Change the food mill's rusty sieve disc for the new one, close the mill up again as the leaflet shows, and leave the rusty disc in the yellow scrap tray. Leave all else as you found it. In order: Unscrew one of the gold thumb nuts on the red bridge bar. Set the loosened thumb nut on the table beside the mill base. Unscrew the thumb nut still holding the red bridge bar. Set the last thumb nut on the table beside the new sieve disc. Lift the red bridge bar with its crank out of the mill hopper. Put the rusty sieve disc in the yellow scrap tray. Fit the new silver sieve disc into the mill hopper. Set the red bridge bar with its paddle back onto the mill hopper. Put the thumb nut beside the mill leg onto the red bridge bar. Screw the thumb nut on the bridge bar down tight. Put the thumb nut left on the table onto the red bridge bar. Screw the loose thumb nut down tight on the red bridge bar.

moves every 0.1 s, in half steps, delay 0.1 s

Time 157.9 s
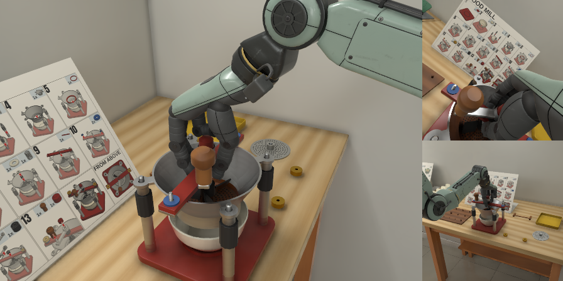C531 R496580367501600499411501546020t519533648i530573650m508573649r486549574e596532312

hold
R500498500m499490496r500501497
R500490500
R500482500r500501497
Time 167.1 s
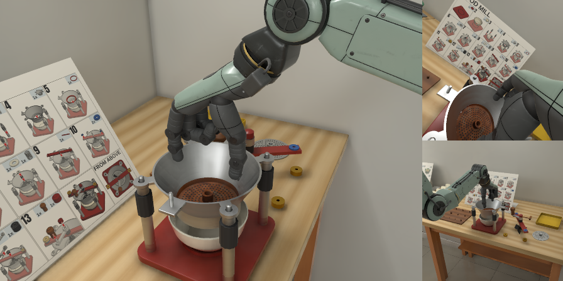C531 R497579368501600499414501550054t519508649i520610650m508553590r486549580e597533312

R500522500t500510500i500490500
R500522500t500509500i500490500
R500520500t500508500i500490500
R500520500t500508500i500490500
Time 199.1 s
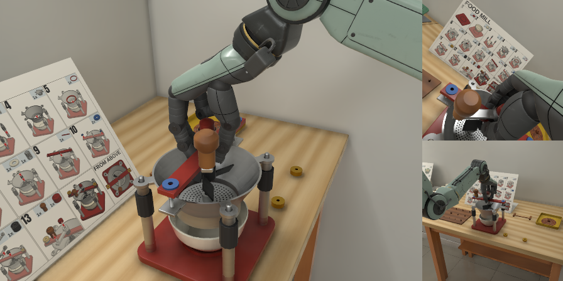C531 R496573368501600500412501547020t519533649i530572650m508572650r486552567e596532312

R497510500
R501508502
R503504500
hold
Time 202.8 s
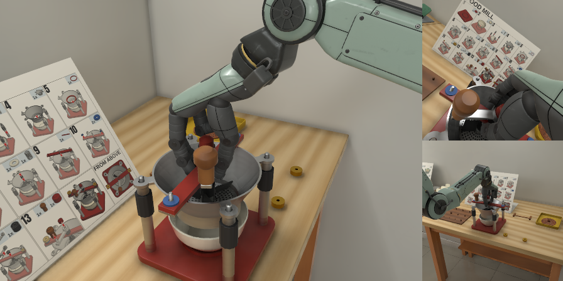C531 R495579368500600495411502546024t519530649i531574650m509574650r486552567e596532313

R500446497506500500500t500495500i500508500m500509500r500498504
R500442497504500499500t500493500i500512500m500512500r500497507
R500438500504500499500t500493500i500512500m499511500r500497508
R500436500t500496500m499507500r500499507
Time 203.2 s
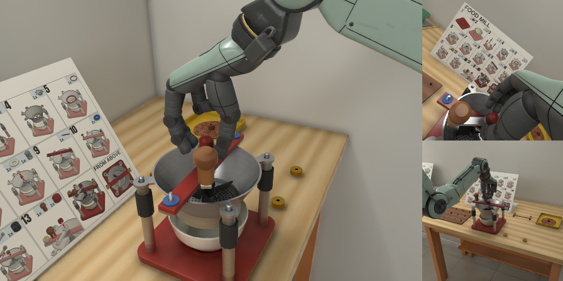C531 R495568367500600498412501547037t519525649i531581650m509582650r486550571e595531313

R500442500t500499500r500499505
R500454500t500501500r500500504
R500474500
hold
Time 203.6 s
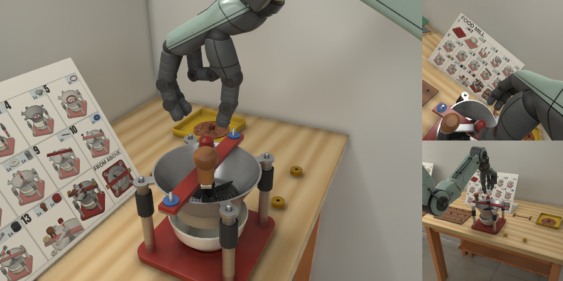C531 R495556368500600500412500547047t519522649i531589650m508589650r486548578e592530315

Rt500501500
hold
hold
Rt500496500i499505501m500495498
Rt500485502i496517502m498480485
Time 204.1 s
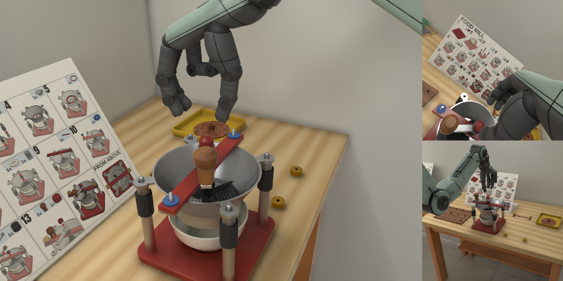C531 R495555368500600499411501547046t519523649i531589650m508588650r486549579e591530315

Rt500473501i494527501m499466462
Rt500470498i493529497m500472451
Rt501479497i493519496m502486459
Ri495508497m501497478
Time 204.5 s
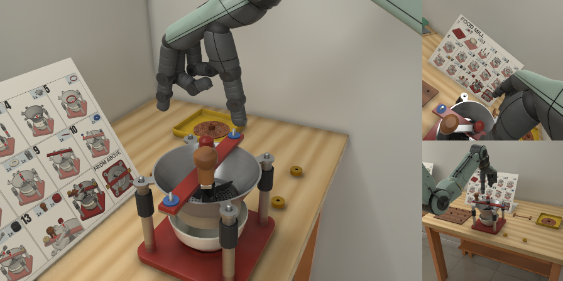C531 R495555368500600499411501547073t519494649i524620650m507553604r486549579e591530315

hold
Rm500500497
hold
hold
hold
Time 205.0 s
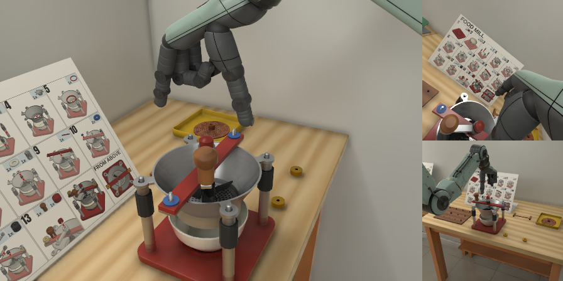C531 R495555368500600499411501547082t520487648i520625648m508552589r486549579e591530315

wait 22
R507500478t500507501i500493501
R514500453t500510503i500490503m500500499
R518500436t500504501i500496501m500500501
R520500429502498499500t500505501i500494501m499500500
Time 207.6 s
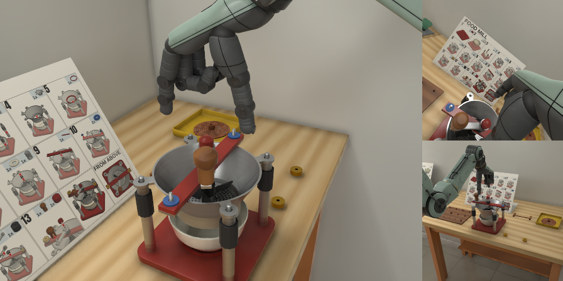C531 R497555361500600500412500547072t520494649i520618650m508552589r486549579e594531312

R520504429t500512501i500487502m500500497r500500497
R517512437t500521502i501482501r500500496
R510528462t500519501i501486500m501500496
R505540485i501491499m500500496r500500497
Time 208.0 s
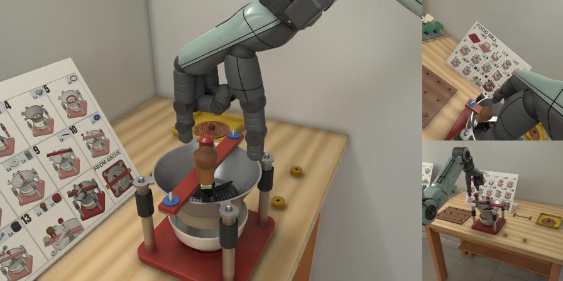C531 R501556347500600501411500546046t520510651i520599654m508552586r486549576e601535304

R511534491t499482497i498522497m500500504r500500504
R523518490i498527496
R526506490i499520497
R527500492t500493499i500505499r500500501
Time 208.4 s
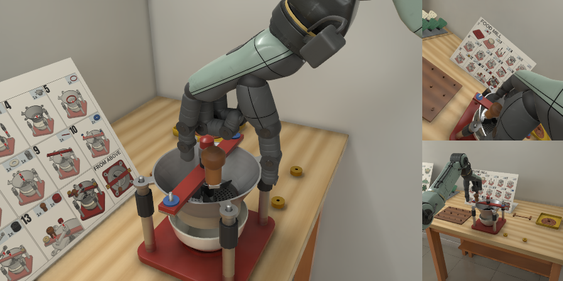C531 R505562344501600500411500546067t519498649i519617650m508552589r486549579e606537301

R529500493i500499500
R530500498
R530500501
R528500502
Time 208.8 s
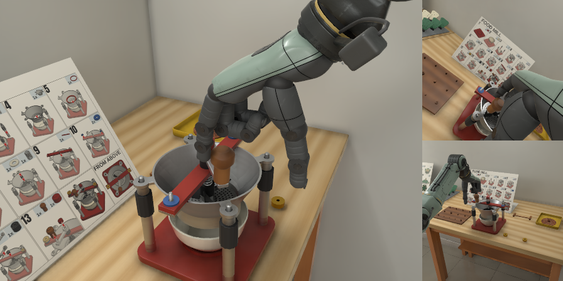C531 R511562343500600500411500546072t519494649i519618650m508552590r486549580e611538299

R524500503
R514496504
R503486500
R494474500
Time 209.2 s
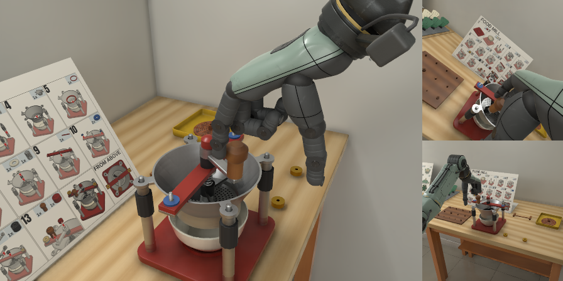C531 R515562344500600500411500546072t519494649i519618650m508552590r486549580e615539298

R494466500
R497464500
R498476501
R500492500
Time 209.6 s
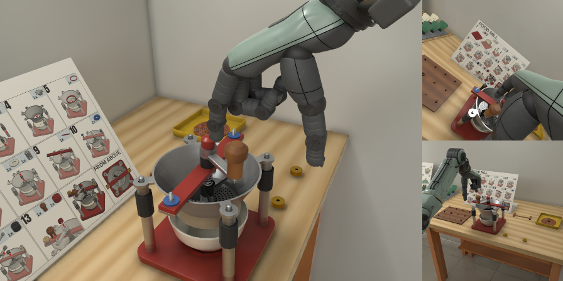C531 R514555344500600500411500546072t519494649i519618650m508552590r486549580e612538300

hold
hold
R498476501t500501500i500497500
R502458509500502500500t500505500i500494500
R512476538500508500500t500508500i500491500
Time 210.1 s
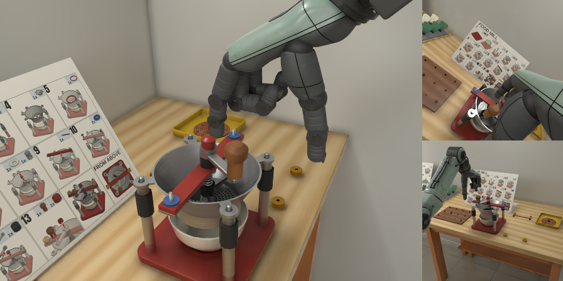C531 R514552344501600500411501546071t519495649i519617650m508552590r486549580e610538300

R524506567499514498500t500510500i500490500
R530530586500516500500t500511500i500490500
R532544591500516500500t500511500i500490500
R532550591500518500500t500510500i500489500
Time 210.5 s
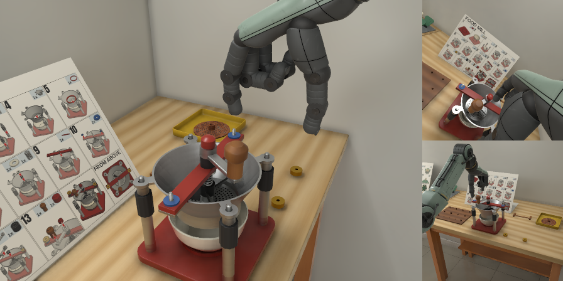C531 R519552356501600500415501553054t520506649i519605650m508552590r486549580e609537304

R531552590501518502500t500510500i500489500
R530552588503518500500t500509500i500489500
R530550588503518500500t500509500i500495500
R528552587503516500500t500503500i500495500
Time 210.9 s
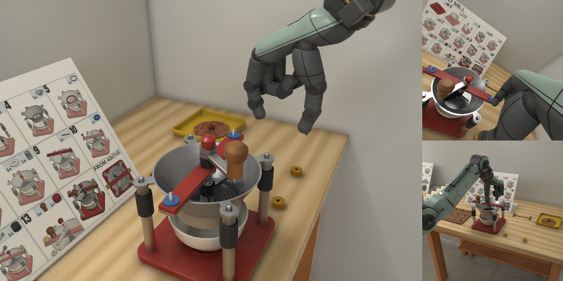C531 R526563376501600499423501564034t519518649i519591650m508552590r486549580e611537307

R525560580503514500500t500503499i500494499m500500499r500500499
R518570551503510500500t500499500i500499500m499500500r500499500
R511578522t500503500i500500501m499500500r500500501
R504582505503502500500t501505500i501496500m500500499r500500499
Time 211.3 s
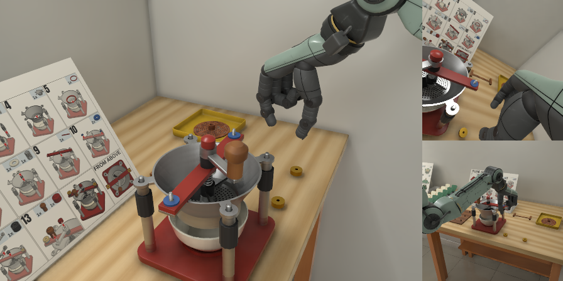C531 R531577393501600499430501572027t519523648i520586649m508552589r486548579e611536311

R500582500t501514497i502485497m501500496r500500497
R500584497t500501500i500499500m500500501r501500500
R500582497i499505501m500500502r500500501
R500566497r500500502
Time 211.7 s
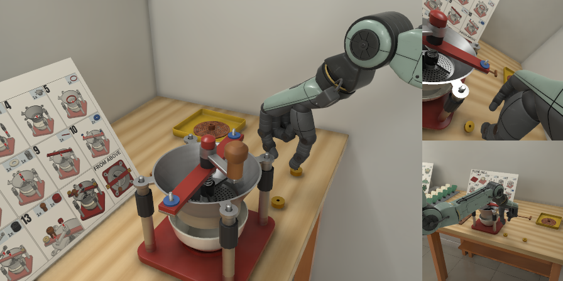C531 R532595394501600499431501572014t520532647i521578649m508552587r487548578e612536311

R499546498
R499524498
R499508498
hold
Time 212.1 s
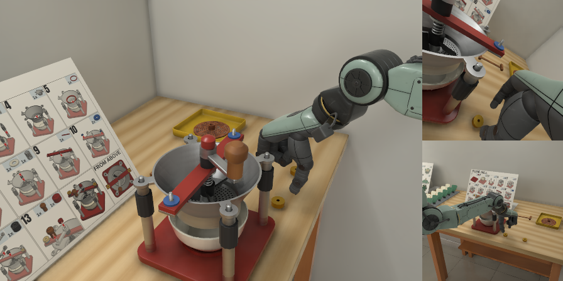C531 R532606394501600500431501572024t519526649i520586650m508552590r487548580e612536311

hold
R499514498t500503500i500497500
R497528497t500504499i500496499
R499534496t501511498i501489498m500500497r500501497
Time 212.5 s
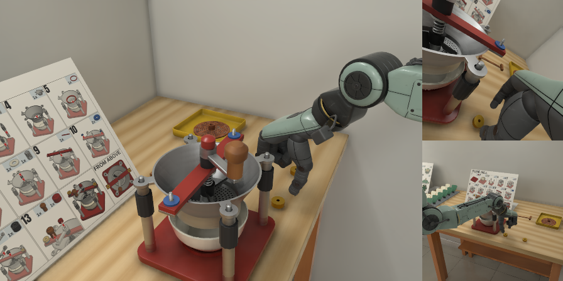C531 R531607393501600500431501572023t520526649i520585650m508552590r487548580e611536311

R499532496t500502500i500498500m500501500r500501500
R499530496t500506499i500493499m500500498r500500499
R499524498t499495501i499505501m500500502r500499502
R499514498
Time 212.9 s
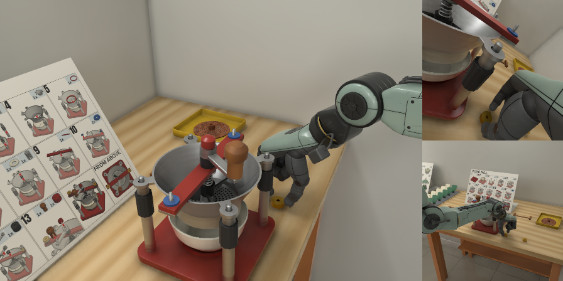C531 R531614392501600500431501572014t520533648i520579649m508553588r487549579e610536312

R502506499r500500501
hold
hold
Rt500502500i500498500
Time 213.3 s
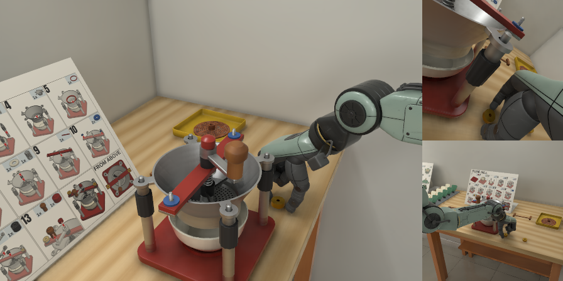C531 R531616392501600500431501572019t519529648i520583650m508552590r487548580e610536312

R497500500t500505500i500495500
hold
Rt500504500i500495500
Rt500504500i500495500
